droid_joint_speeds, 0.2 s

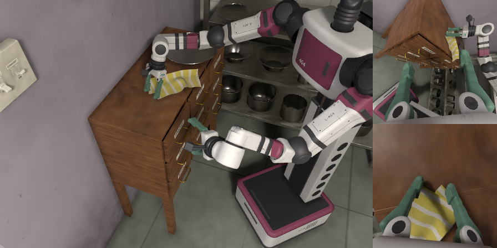R joints 44 42 40 -134 77 -40, 587 -388 914, 32 11 -94, 34 -94 0, 51. L joints 40 2 88 61 -89 30, 549 -4 1007, 15 -87 -47, -12 -49 87, 100. Torso joints 797. Camera 813 620 1818, -24 -63 -74, -92 38 -3

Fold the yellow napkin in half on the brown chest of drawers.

[0.09, -0.01, -0.17, -0.04, -0.03, -0.04, 0.57, 0.00, 0.00, -0.01, 0.00, 0.00, 0.00, 0.00, 0.000]
